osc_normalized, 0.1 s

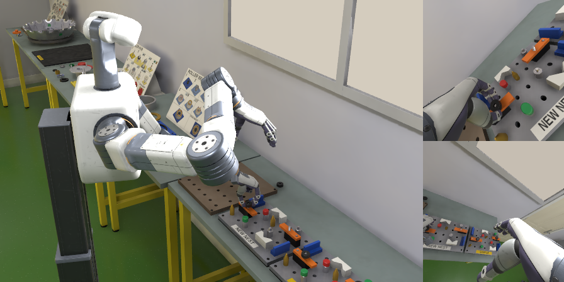R 460 -149 454, 0 0 -100, 100 0 0, 96, tips 15 -12 123, 21 106 124, 4 106 125, -13 107 122, -28 104 102. L 520 110 63, 1 1 -100, -99 -15 -1, 20, tips 15 -29 124, 24 -64 125, 6 -64 125, -10 -42 56, -22 -42 51. Base. Camera 133 -1459 1126, 14 88 -44, 99 -16 -1

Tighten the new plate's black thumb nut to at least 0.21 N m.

[0.000, 0.000, 0.000, 0.000, 0.000, 0.000, -1.00, 0.000, 0.000, 0.000, 0.000, 0.000, 0.000, 0.000, 0.000, 0.000, 0.000, 0.000, 0.000, 0.000, 0.000, 0.000, -0.006, 0.000, -0.001, 0.000, 0.002, -0.322, 0.89, 0.000, 0.000, 0.000, 0.000, 0.000, 0.000, 0.000, 0.000, 0.000, 0.000, 0.000, 0.000, 0.000, 0.000, 0.000, 0.000, 0.000, 0.000]
